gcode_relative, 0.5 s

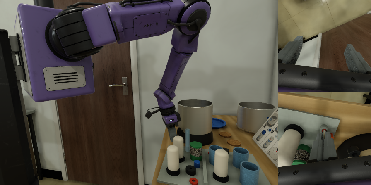R 453 -216 60, 14 -10 -98, 59 81 0, 5. L 325 385 312, 0 0 -100, 0 100 0, 94. Base. Camera -81 -647 398, 62 77 -17, 77 -64 -6

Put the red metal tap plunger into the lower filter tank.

T1 G91 G1 X1.1 Y1.4 Z23.9 A0.0 B0.0 C0.0 S0.0
